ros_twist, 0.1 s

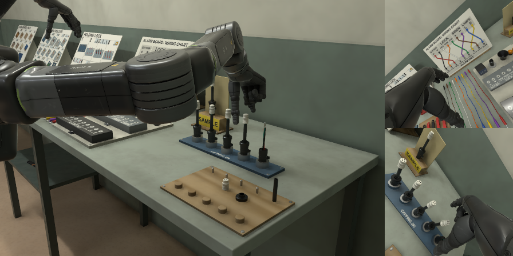R 584 -372 936, 5 -14 -99, 96 29 1, 71, tips 15 -12 123, 16 105 124, 6 44 74, -10 40 64, -21 39 59. L 439 361 1104, 0 0 -100, -100 0 0, 96, tips 15 12 123, 21 -106 124, 4 -106 125, -13 -107 122, -28 -104 102. Base. Camera -113 -926 1197, 64 70 -32, 74 -68 0

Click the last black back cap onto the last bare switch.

right_twist: {linear: {x: -0.007, y: -0.008, z: 0.085}, angular: {x: 0.00, y: 0.01, z: 0.04}}
right_gripper: {position: 0.055}
right_thumb: {thumb_x: 0.000, thumb_y: 0.045, thumb_z: -0.004}
right_index: {index_x: -0.005, index_y: -0.048, index_z: 0.001}
right_middle: {middle_x: 0.000, middle_y: 0.000, middle_z: 0.000}
right_ring: {ring_x: 0.000, ring_y: 0.000, ring_z: 0.000}
right_little: {little_x: 0.000, little_y: 0.000, little_z: 0.000}
left_twist: {linear: {x: 0.000, y: 0.000, z: 0.000}, angular: {x: 0.00, y: 0.00, z: 0.00}}
left_gripper: {position: 0.096}
left_thumb: {thumb_x: 0.000, thumb_y: 0.000, thumb_z: 0.000}
left_index: {index_x: 0.000, index_y: 0.000, index_z: 0.000}
left_middle: {middle_x: 0.000, middle_y: 0.000, middle_z: 0.000}
left_ring: {ring_x: 0.000, ring_y: 0.000, ring_z: 0.000}
left_little: {little_x: 0.000, little_y: 0.000, little_z: 0.000}
cmd_vel: {linear: {x: 0.000, y: 0.000}, angular: {z: 0.00}}
